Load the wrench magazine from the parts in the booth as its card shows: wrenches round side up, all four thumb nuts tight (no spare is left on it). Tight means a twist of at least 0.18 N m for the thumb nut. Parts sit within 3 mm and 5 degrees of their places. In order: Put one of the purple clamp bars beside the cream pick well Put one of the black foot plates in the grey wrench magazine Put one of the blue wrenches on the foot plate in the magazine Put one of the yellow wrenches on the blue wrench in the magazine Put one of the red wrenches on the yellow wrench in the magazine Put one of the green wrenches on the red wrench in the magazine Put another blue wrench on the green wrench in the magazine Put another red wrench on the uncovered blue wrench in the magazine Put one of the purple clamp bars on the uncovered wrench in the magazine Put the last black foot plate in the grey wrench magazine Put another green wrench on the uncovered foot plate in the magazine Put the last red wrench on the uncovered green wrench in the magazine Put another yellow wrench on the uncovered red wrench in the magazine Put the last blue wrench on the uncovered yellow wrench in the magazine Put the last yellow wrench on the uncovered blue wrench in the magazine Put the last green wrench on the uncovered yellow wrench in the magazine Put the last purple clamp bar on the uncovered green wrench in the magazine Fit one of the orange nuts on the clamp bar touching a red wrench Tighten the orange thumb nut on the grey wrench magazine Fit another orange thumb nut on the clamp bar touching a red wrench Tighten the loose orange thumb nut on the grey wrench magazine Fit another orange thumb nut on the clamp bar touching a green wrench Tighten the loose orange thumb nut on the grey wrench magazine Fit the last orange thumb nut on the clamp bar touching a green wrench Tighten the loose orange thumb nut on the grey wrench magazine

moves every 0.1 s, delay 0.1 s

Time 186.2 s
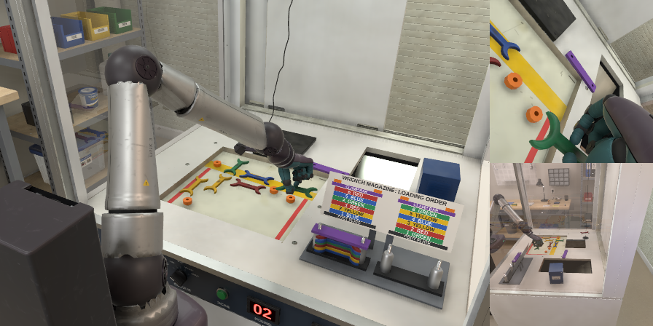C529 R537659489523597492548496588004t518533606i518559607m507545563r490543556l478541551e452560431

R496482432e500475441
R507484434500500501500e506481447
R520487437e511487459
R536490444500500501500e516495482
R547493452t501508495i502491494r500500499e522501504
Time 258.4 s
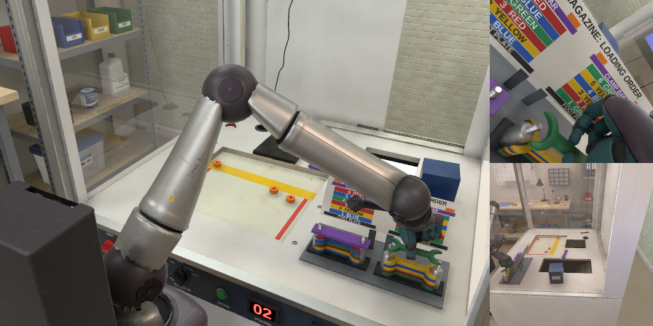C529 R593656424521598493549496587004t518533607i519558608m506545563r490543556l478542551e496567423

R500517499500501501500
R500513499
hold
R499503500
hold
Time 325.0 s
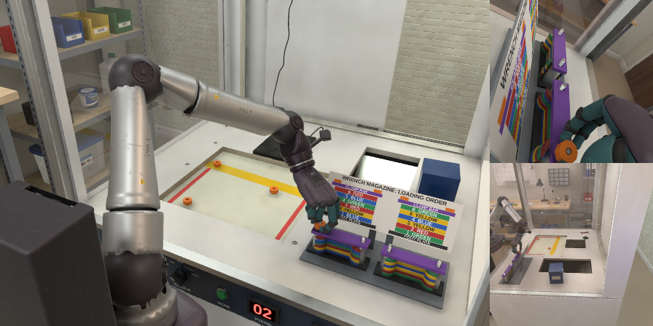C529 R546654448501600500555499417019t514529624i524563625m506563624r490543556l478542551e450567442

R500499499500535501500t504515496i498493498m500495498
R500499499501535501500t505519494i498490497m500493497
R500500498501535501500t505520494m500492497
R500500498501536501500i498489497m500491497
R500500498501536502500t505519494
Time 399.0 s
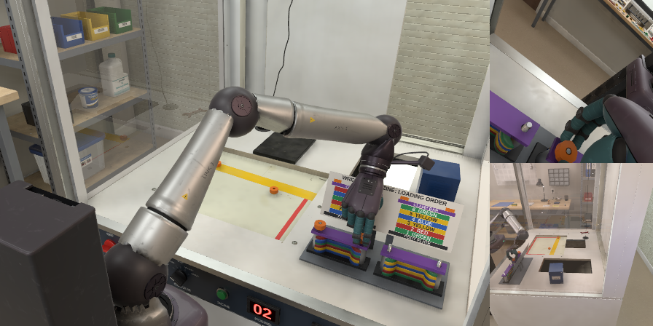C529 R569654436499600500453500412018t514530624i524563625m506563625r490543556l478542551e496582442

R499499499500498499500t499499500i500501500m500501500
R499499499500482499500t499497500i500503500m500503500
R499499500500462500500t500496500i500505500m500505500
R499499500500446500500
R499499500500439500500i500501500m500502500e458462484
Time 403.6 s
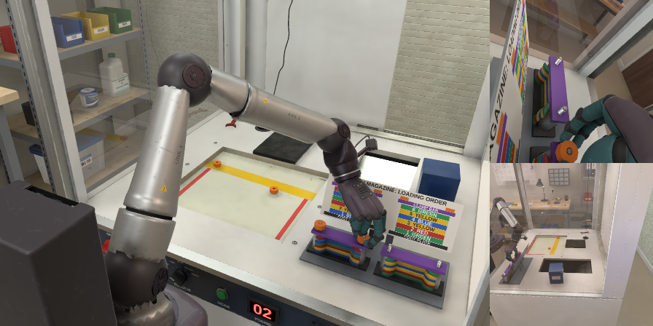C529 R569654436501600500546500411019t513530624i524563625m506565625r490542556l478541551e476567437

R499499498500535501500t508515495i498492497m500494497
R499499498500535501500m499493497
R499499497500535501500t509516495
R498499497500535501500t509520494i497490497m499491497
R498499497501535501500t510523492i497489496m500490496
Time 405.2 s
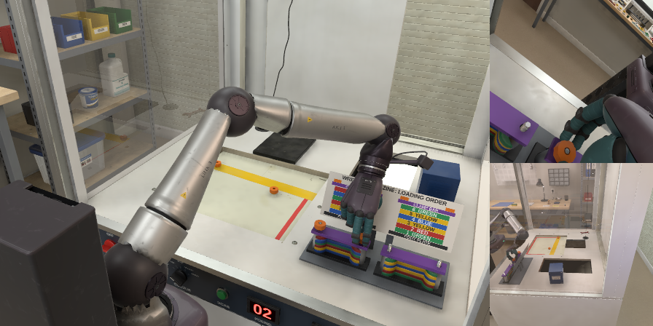C529 R568654436500600500453500412019t513529624i524563625m506563624r490543556l478542551e495583443

R500501498501469500500t500496500i500504500m500505500
R500500499501452500500t501496500i500505500m500505501
R499500499500443500500m500502500
R499499500500439500500t501498500r500499502l500499501
R499500500500438500500t502499500i500501500m500501500r500497503l501497503
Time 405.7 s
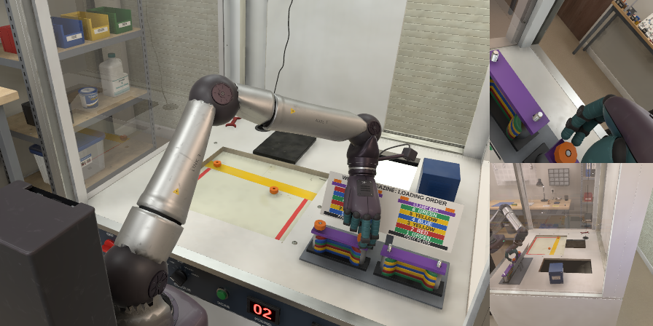C529 R569654436500600500498500400030t512524625i524568625m506568624r490543556l478542551e485575442

R499500500500438500500t502500500i500501500r500498506l501498505
R499500500500438500500m500502501r500499504
R499500501500449499500r500500503l500500502
R499500501500469499500r500500502l500500503
Rr500500502
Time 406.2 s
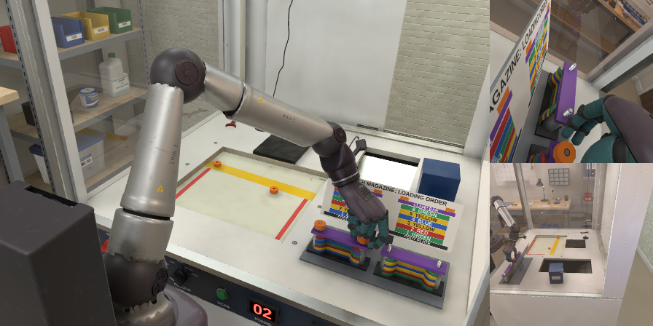C529 R569654436499600500576501436031t514523624i524569625m506570625r490540562l479539556e471560429

R500500500500496500500r500500502l500500503
Rr500500502
Rr500500502
Rt500506500i500495500m500496500
R499499499500501500500
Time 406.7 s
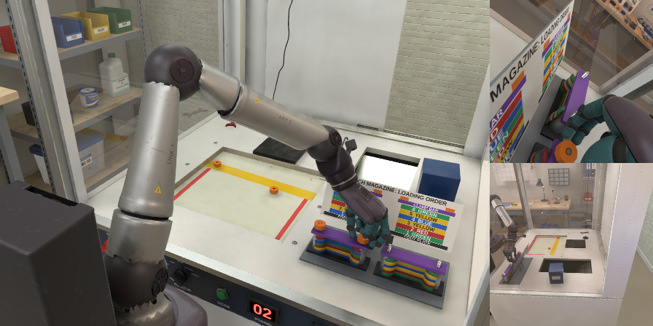C529 R569654436500600500584500445031t514523624i524570625m506570625r490540565l478539559e471558426

R500499498500502500500t500505500i500495500m500495500
R500499498500503500500t500501500i500499500m500498500
R500500498500505500500t502515496i499493498m500494498r500500499l501500499
R500500499500513500500t503530488i498486495m499488494r500500497l501500497e504506509
R501499499500523500500t505537483i497483493m499485493
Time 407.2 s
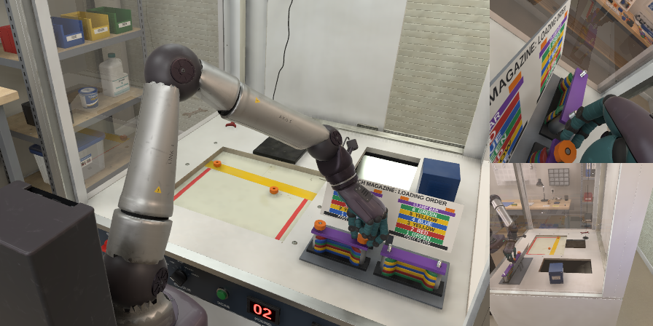C529 R569654436500600500582500442021t515528625i524565625m506564625r490540565l479539559e471559427

R501499499500531500500t505533485i497484494m499487494r500500497l501500497
R501499498500534500500t507532486i497484494m500486494r500500497l501500498
R500499498500535500500t509530487i498485495m500487494l500500498
R500499497500535500500t511527490i498487496m500488495r500500497l500500498
R499499497500535500500t513522492i497490497m499491497l500500498
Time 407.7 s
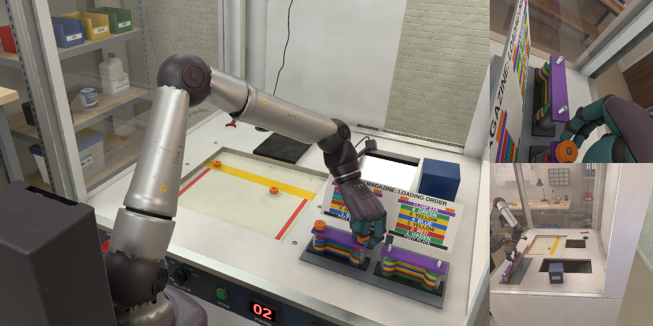C529 R569654436500600500552500415016t508532623i524562624m506563624r491540561l479539555e475565435

R499499497500536500500t515518495i497493498m499493498r499501497l500501498
R499499497500536500500t517513497i497495499m500495499l500501498
R498499497500536501500t514510498i498496499m500496499
R499499498500535500500t511508498i498497499m500498499r500501499l500501499
R501499499500535500500t509506499m500501500r500502499
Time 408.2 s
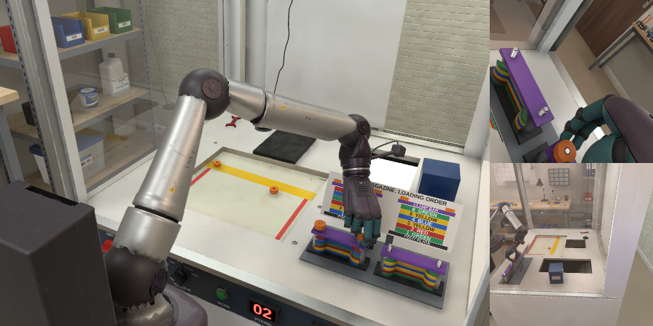C529 R568654436500600500498500400017t510531624i524564625m506561624r490541557l479540552e485576443

R502499498500535500500r500502500
R503499498500534500500t512510498i499493498m500499499
R503499498500524500500t513516496i499490497m500496498
R503499497500513500500t514516495m500495498r500501499
Rt516514496i498490497m500497499
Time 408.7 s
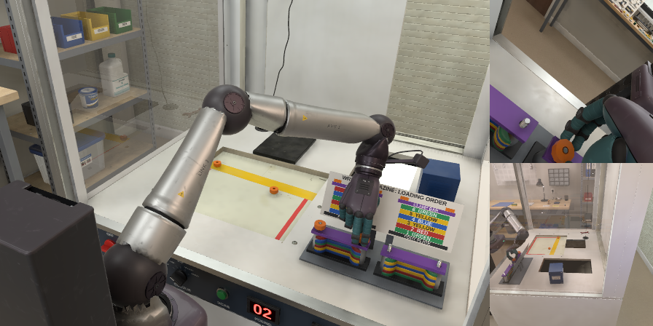C529 R568654437500600499455499411014t508533623i524564625m506560623r490543557l478541551e494583444

Rt515512497i498491497m500499500l500501500
Rt514510498i498492498m500501501
Rt514508498i498493498
Rt507504499i499497499
Rt500501500i501500500m500499499l500499500
R503499497t500499500i500502500m500502499
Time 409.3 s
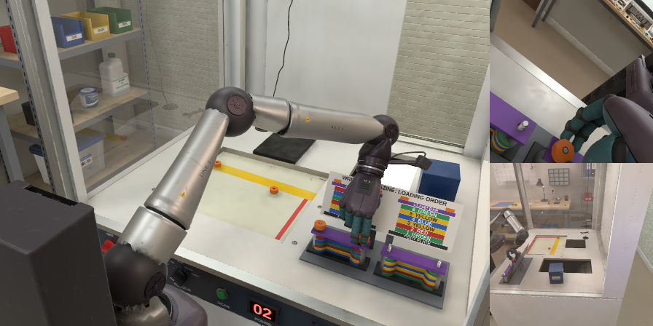C529 R568654436500600500453499412015t507532623i524564625m506560624r490543556l478542551e494583444

Rt502497500i500505500m500504500
R503496498t505492501i500507500m500509501r500499502l501500501
R502489498t509491501i500505500m500510502r500500504l501498503
R499483499501497500500t510492501r500499504l501498505
R496479501501491500500t505497500m500503501r500497504l500499503
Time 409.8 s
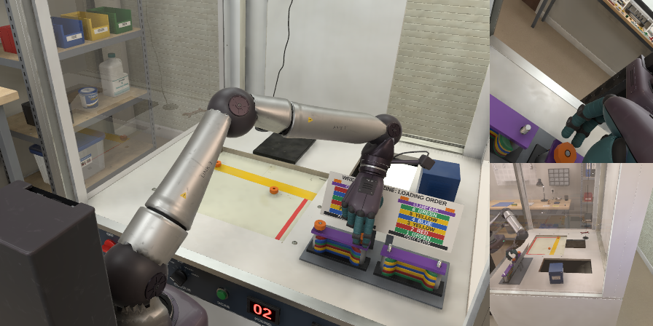C529 R569652436500600500453500412032t512523624i524571625m506570624r490543559l478540553e495582443

R492481504500485500500t502501500r500497504l500500502
R488487506500480500500r500499505l500500502
R485493508500478500500
R483497508500477500500r500500502l501500502
R483498509500477500500r500500501
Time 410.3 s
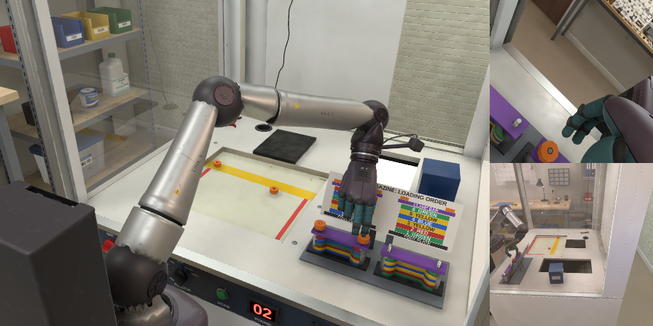C529 R565646438500600500473500404033t515523624i524571625m506571625r490540565l478539557e487577442

R483499509500477500500l500500502
R483499508500477500500
R483500508500477500500l500500501
R483500508500477500500
R484499509500477500500
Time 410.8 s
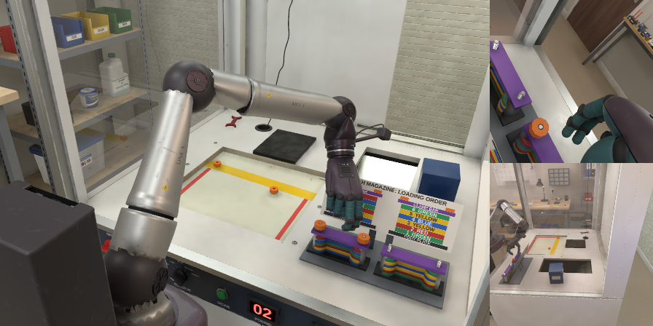C529 R558646442500600500508500400033t515523624i524571625m506571625r490540566l478539559e474569440

R484499509500477499500
R484499509500477499500
R483499509500477500500
R483500509500477500500
R483500509500477500500e484484477
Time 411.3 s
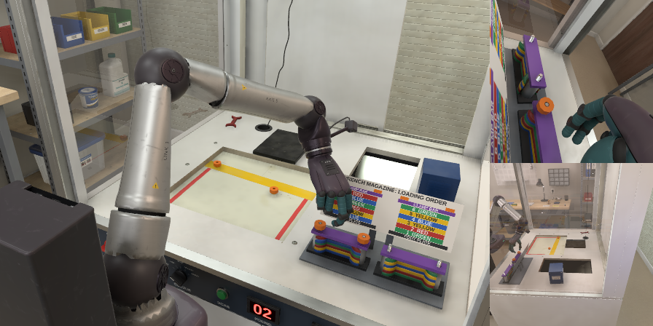C529 R551646447500600500545500410033t515523624i524571625m506571625r490540566l478539559e462560432

R483500508500477500500
R483500508500477500500
R483499508500477500500
R484499509500477500500
R485499510500477500500
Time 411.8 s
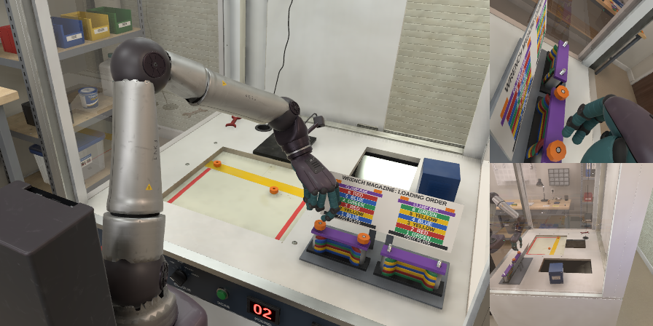C529 R544646450500600500570500429033t515523624i524571625m506571625r490540566l478539559e457555423

R486500511500477500500
R486501512500477500500
R487502511500477500500
R487503512501477500500
R488503512501477500500
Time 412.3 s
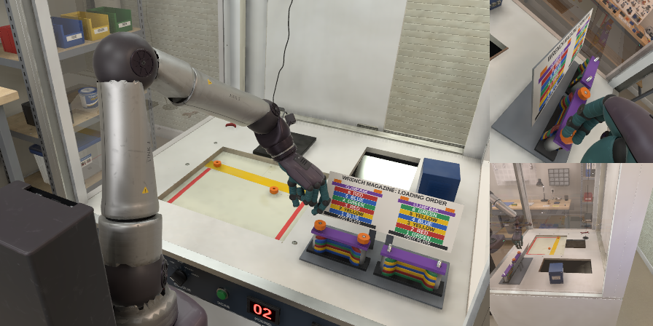C529 R538646456500600499590500457033t515523624i524571625m506571625r490540566l478539559e454551414

R488503513501477500500
R489503514500477500500
R489503515500477500500
R491503515500477500500
R492504515501477500500
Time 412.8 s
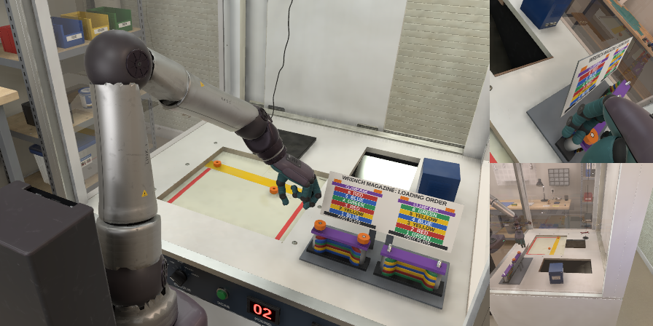C529 R533648462500600500600500491033t515523624i524571625m506571625r490540566l478539559e453549408

R493504515501477500500
R494505516501477500500
R495505516500477500500
R496505516500477500500
R497505516500477500500
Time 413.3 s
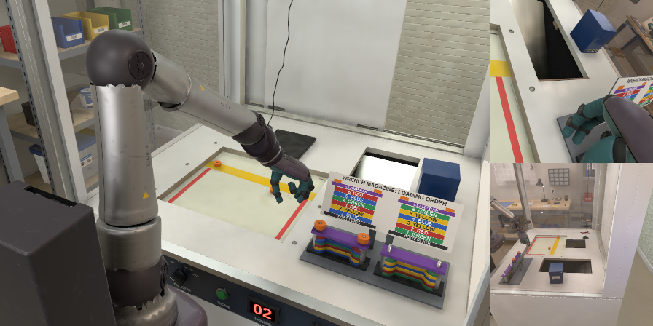C529 R530650469500600500597500525033t515523624i524571625m506571625r490540566l478539559e455548405

R497505516501477500500
R498506516501477500500
R498506515501477500500
R499506516501477500500
R500505516500477500500
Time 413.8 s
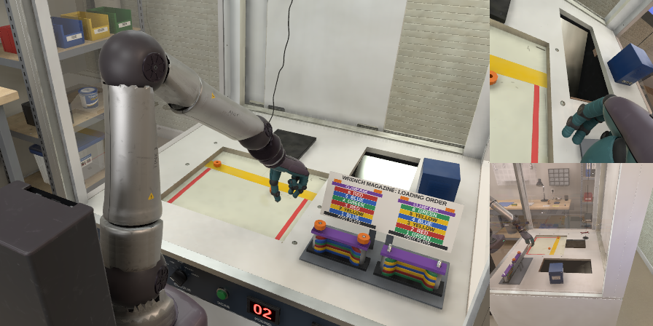C529 R528653477500600499582500557033t515523624i524571625m506571625r490540566l478539559e460549406

R500505516500477500500
R499505516500477500500
R498505516501477500500
R499505517501477500500
R499506517501477500500
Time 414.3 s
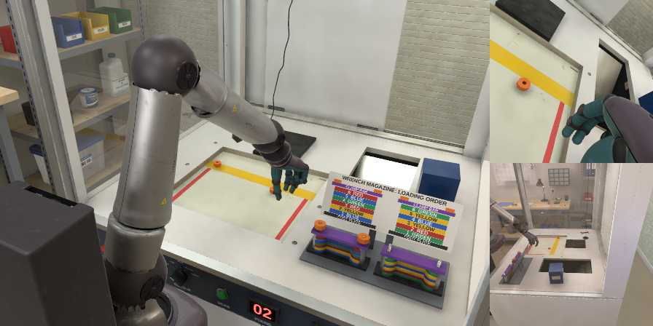C529 R528656484500600499558501581033t515523624i524571625m506571625r490540566l478539559e473550404

R499506518501477500500
R498505518501477500500
R498505517501477500500
R498505516500476500500
R498505516500476501500
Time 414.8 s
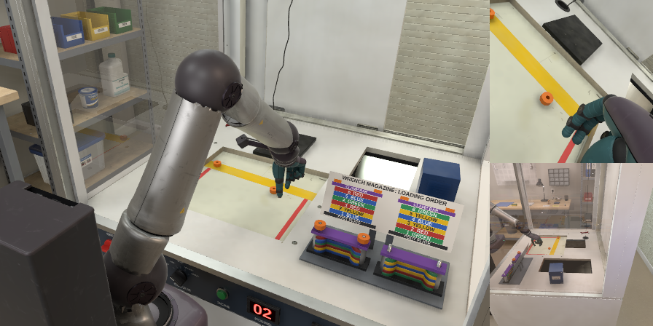C529 R528658493500600500527500596033t515523624i524571625m506571625r490540566l478539559e489555402

R498505516501477501500
R499505517501477501500
R499505513501481500500
R500503508
hold
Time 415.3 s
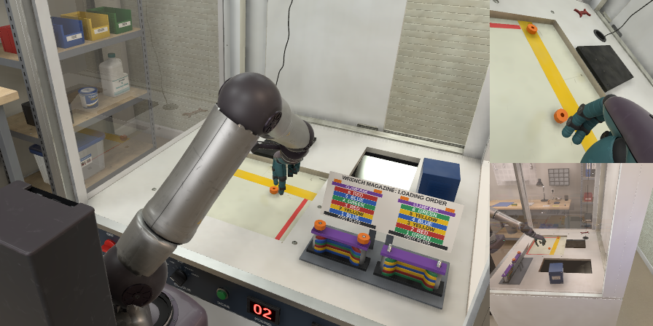C529 R527661500500600500493500600033t515523624i524571625m506571625r490540566l478539559e504564402

hold
hold
R498501505500492500500
R497503511500484500500
R498505516500479500500
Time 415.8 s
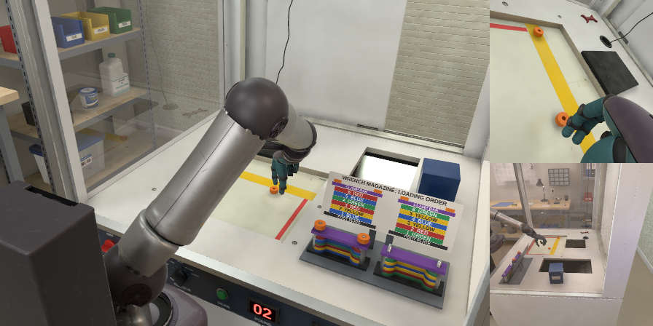C529 R527661501500600500487500599033t515523624i524571625m506571625r490540566l478539559e506566403

R498506517500478500500
R498506516500477500500
R498506516500477500500
R498506516500477500500
R498505517500477500500
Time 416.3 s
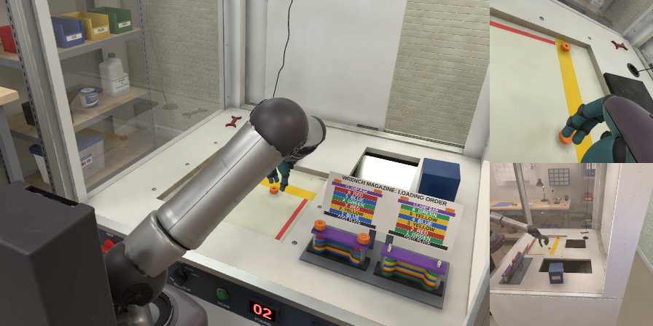C529 R527664508500600500455500589033t515523624i524571625m506571625r490540566l478539559e516577409

R497505518500477500500
R497505518500477500500
R497506516500478500500
R498506515500479500500
R498505513500483500500
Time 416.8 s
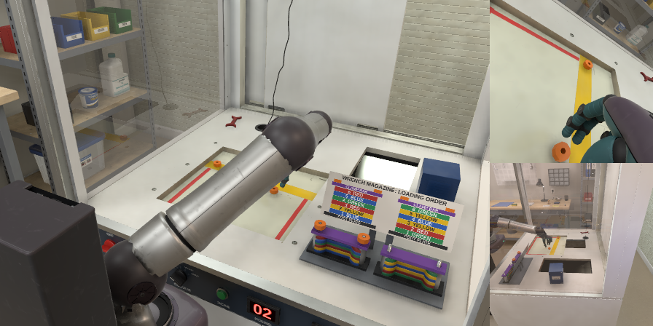C529 R526667516500600500427500569033t515523624i524571625m506571625r490540566l478539559e521589420

R498504511500487500500
R499502507500492500500
R499501503
hold
hold
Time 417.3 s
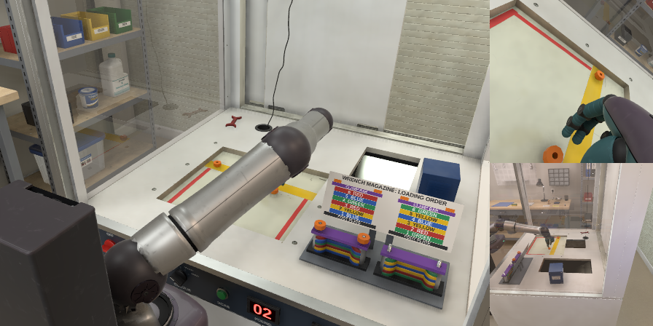C529 R525668521500600500416500554033t515523624i524571625m506571625r490540566l478539559e521597428

R499504499t500496500i500504500m500503500
R498509498
R498514497
R499516498
R500516498
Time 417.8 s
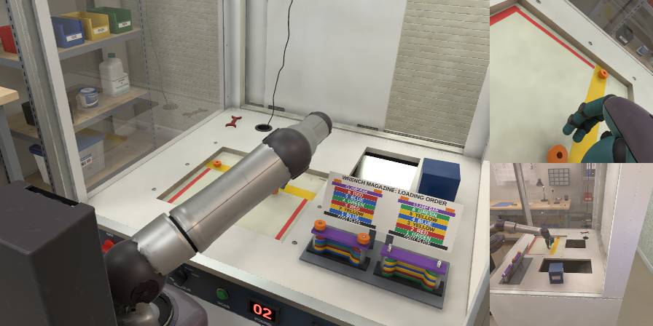C529 R525672520500600500416500554040t515519624i524575625m506574625r490540566l478539559e521598428

R499513499
R499508499
hold
hold
hold
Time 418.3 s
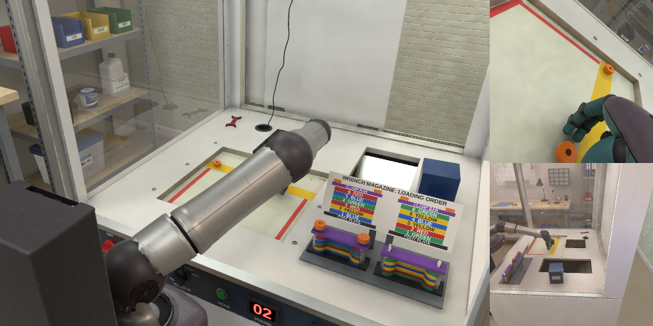C529 R525676520500600500416500554040t515519624i524575625m506574625r490540566l478539559e522600429

Rt500505500i500495500m500495500
hold
Ri500495500
Rt500504500i500495500m500495500
Ri500495500
Rt500503500i500495500m500495500
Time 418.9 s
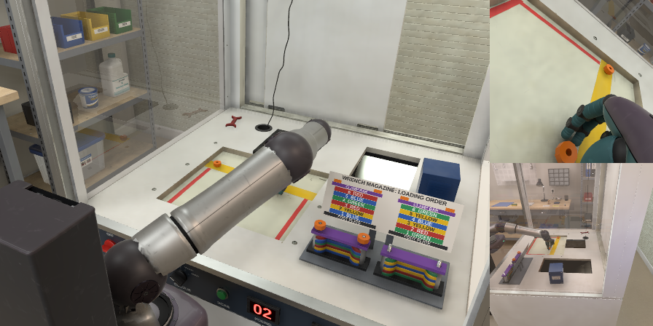C529 R525676520500600500416500554027t515525624i524567625m506567625r490540566l478539559e522600429

R499498499t500503500i500495500m500495500
R499495499t500503500i500495500m500495500
R499490500t500499500i500495500m501500500
R500485500t500504499i499498499m500499499
R500479500t501512497i499497498m500496498r500500498l500500498
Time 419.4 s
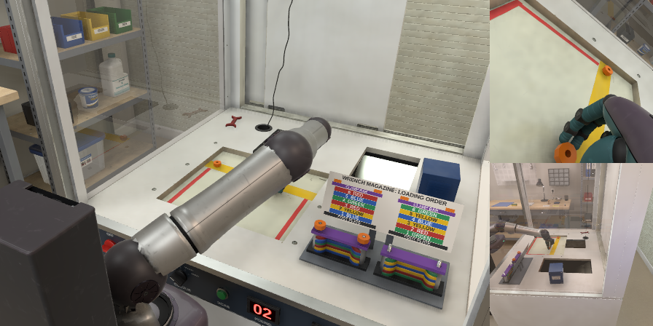C529 R525674520500600500416500554022t515525625i524561626m506563626r490540566l478539559e522600429

R500476499t501517496i499495498m500493497r500500497l501500497
R499481499t501512497i499495499m500494498
R499489499r500500497l501501497
Rr500500497
Ri499494498r500500497l500500498
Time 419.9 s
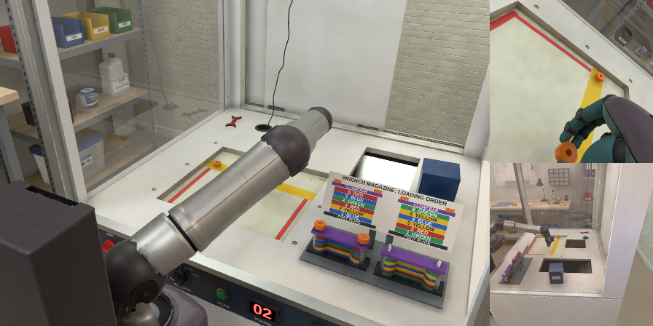C529 R525667520500600500416500554020t515528624i524562626m507563625r490540562l479540555e520596428

Rr500500497l500500498
hold
R500498493500502500500r500501497l500501498
R502495483500505500500
R503490469501509500500
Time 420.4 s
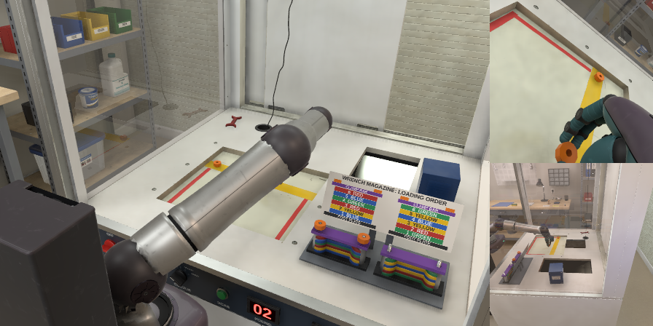C529 R525667520500600500416500555020t515528624i524562625m507563625r491541558l479541552e520596428

R504484455501513500500r499501499l500501499
R504480445500516500500
R504478440500518500500
R504478438500519501500t501513497m499493497r500502499
R505478438500519501500t501515496i499494498m499492497
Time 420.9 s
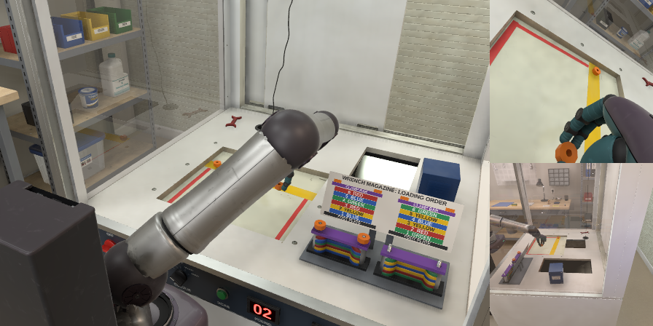C529 R527660499500600500430500571020t515528624i524562625m506563625r490542557l478542551e520580407

R506479438500520501500t501516496i499493498
R507480439500520500500
R510481439499520500500m500492497
R513481441499519500500
R520483443500519501500
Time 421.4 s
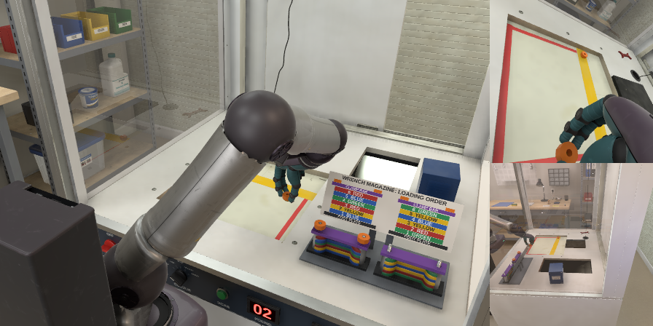C529 R530651473500600501454499589019t515528624i524562625m506563625r490543556l478542551e506563383

R529486445500519501500
R538490449500519500500
R546494456500519500500
R551497462500520500500e502504486
R555499466500520500500
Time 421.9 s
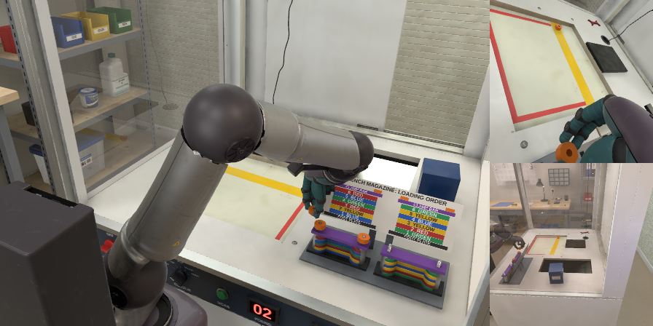C529 R545646451500600501482499598019t515528624i524562625m506563625r490543556l478542551e494557371

R556500467500520500500
R556501467499519500500
R554502468499519500500
R551503470500518500500
R545504474500515499500
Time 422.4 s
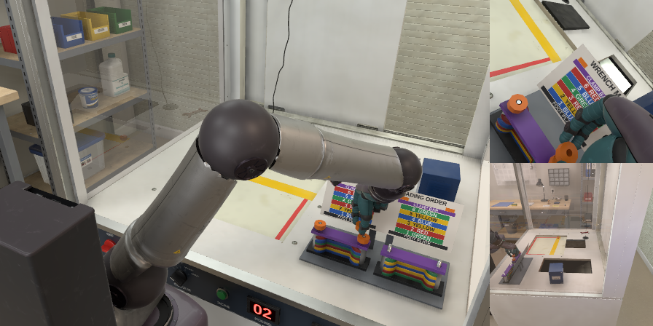C529 R569647436499600501511499599019t515529624i524562625m506563625r490543556l478542551e499561367

R536505479500510499500
R524505486
hold
R503500498500501500500
hold
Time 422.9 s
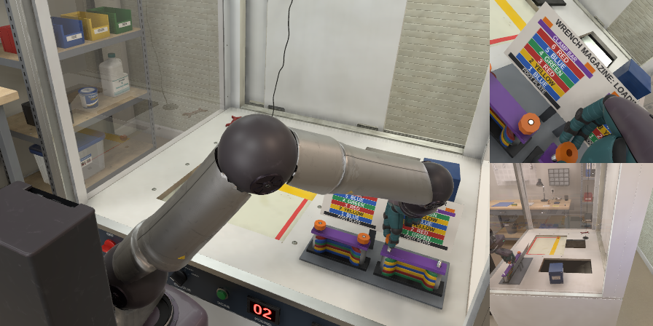C529 R581649429500600501523499597019t515529624i524562625m506563625r490543556l478542551e505565366

hold
R499499500500500499500
hold
hold
R498501500500500499500
R498503500499500498500
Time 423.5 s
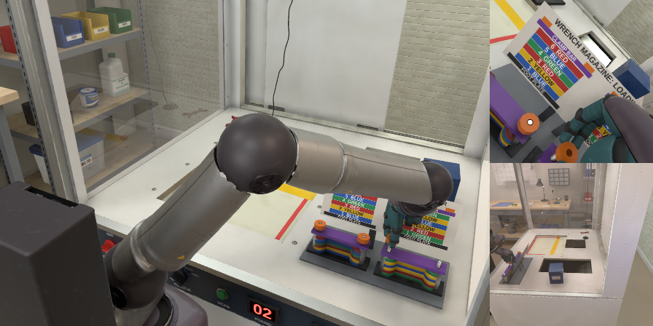C529 R582649429500600501523499597019t515529624i524562625m506563625r490543556l478542551e504565366

R498504500
R499504500
R499504500
R499504500
R499503500
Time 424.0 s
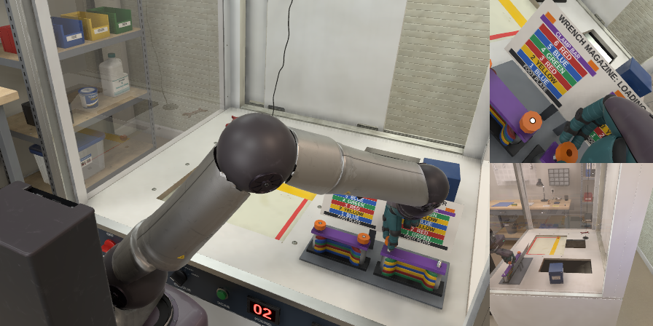C529 R581651429502600500523499597019t515529624i524562625m506563625r490543556l478542551e504565366

hold
hold
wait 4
R498499500
hold
hold
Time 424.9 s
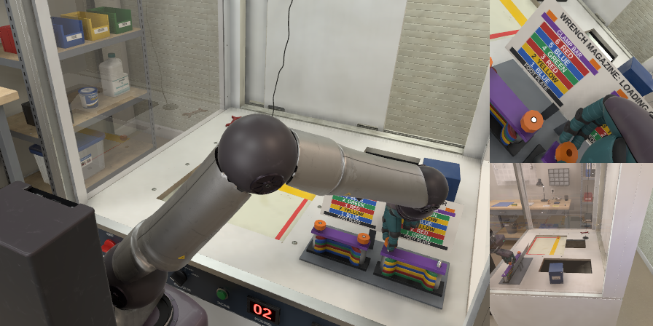C529 R581651429502600500523499597019t515529624i524562625m506563625r490543556l478542551e505565366

R499499500
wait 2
R500501500500500501500
R501503500500500502500
R501505500500501502500
R500505499500505501500
R500503500500522500500
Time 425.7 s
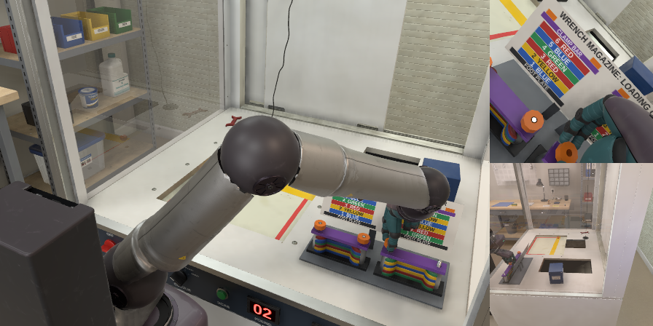C529 R581652430500600500523500597019t516528624i524561625m506563625r490543556l478542551e506566366

R500501500500541500500
R500501500499552500500
R499502499499554500500
R499501499500550499500
R499501498500545499500
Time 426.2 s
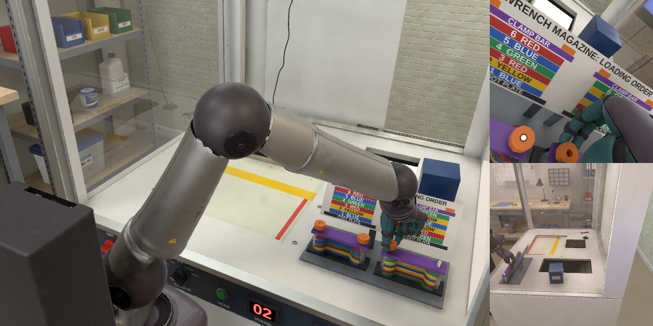C529 R581653430499600499570501572019t515528624i524561625m506563625r490543556l478542551e495557377

R499501498500541499500e475491549
R499501498500539499500e480496546
R499501498500539499500e483500544
R499501498500539500500
R499501498499541500500
